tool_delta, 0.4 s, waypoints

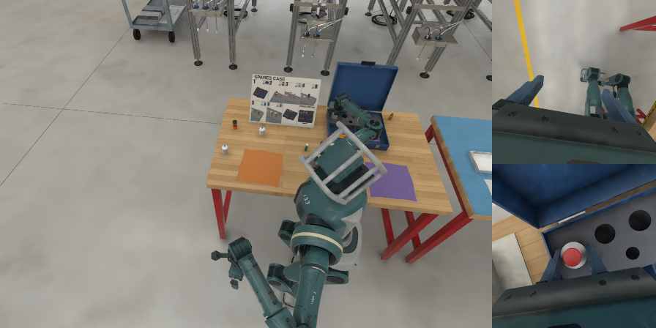R 578 1217 1371, 12 90 41, 96 0 -28, 42. L -20 1055 328, 0 100 0, 31 0 95, 110. Base. Camera 1272, 0 79 62, 100 0 0

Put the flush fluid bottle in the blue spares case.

R500500499500500500515 L500500500 B500500500
